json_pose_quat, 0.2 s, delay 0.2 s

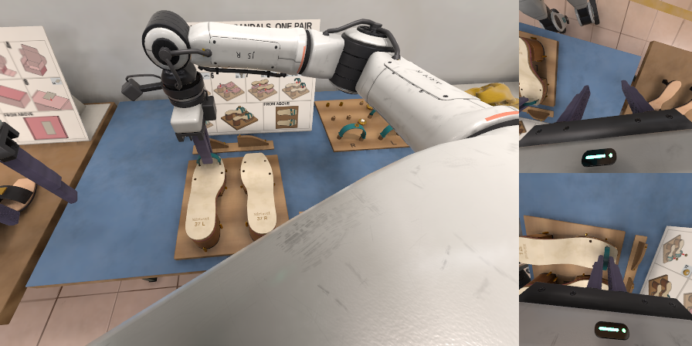R 477 -96 81, 0 0 -100, 90 -44 0, 11. L 456 202 158, 0 0 -100, 7 100 0, 76. Head -31 55. Camera 132 -38 469, 49 -30 -82, -52 -85 0
{"right": {"position": [0.477, -0.096, 0.081], "rotation": [0.000, 0.850, 0.527, -0.002], "gripper": 0.011}, "left": {"position": [0.456, 0.202, 0.158], "rotation": [0.002, -0.033, -0.999, -0.001], "gripper": 0.076}, "head": [-0.549, 0.958]}

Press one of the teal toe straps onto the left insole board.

{"right": {"position": [0.478, -0.095, 0.079], "gripper": 0.000}, "head": [-0.547, 0.958]}
